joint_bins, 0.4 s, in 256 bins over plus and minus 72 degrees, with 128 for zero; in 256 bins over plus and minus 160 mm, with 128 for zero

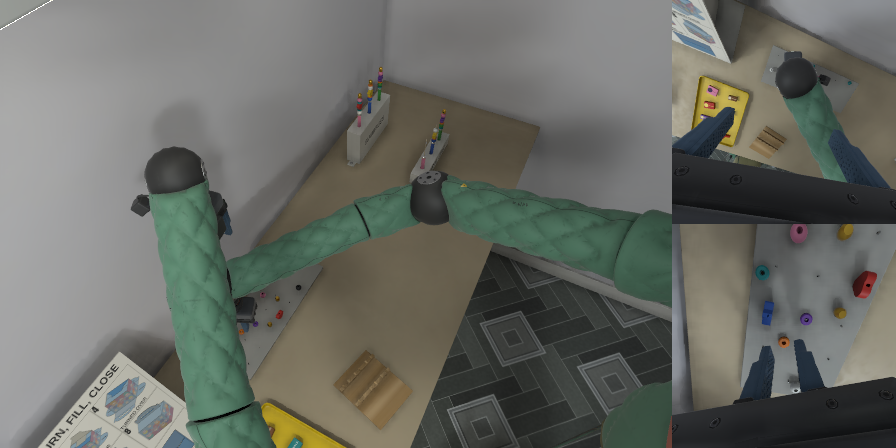R joints 63 28 -80 69 68 -79 -65, 920 -168 45, 0 0 -100, -96 -27 0, 25. L joints 71 0 -51 70 56 -116 56, 889 -149 421, 0 0 -100, 0 -100 0, 110. Torso joints 834. Base. Camera 501 206 1123, 22 -56 -80, -94 -33 -2

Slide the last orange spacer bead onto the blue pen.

127 127 128 126 128 129 127 57 128 128 128 128 128 128 128 255 128 128 128 128
